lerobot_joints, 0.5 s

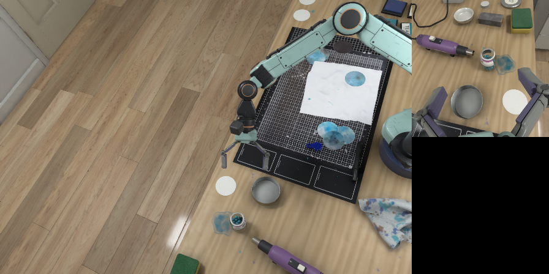R joints -31 63 47 83 -18 46 94, 84 477 166, -70 38 -60, 42 90 8, 92. Camera -234 558 956, 49 -2 -87, -34 -92 -17
{"j1.pos": -31.1, "j2.pos": 62.8, "j3.pos": 47.3, "j4.pos": 82.7, "j5.pos": -17.8, "j6.pos": 46.2, "j7.pos": 94.1, "grip.pos": 100}

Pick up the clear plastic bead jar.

{"j1.pos": -36.8, "j2.pos": 87.8, "j3.pos": 50.2, "j4.pos": 68.1, "j5.pos": -23.0, "j6.pos": 43.7, "j7.pos": 92.3, "grip.pos": 100}
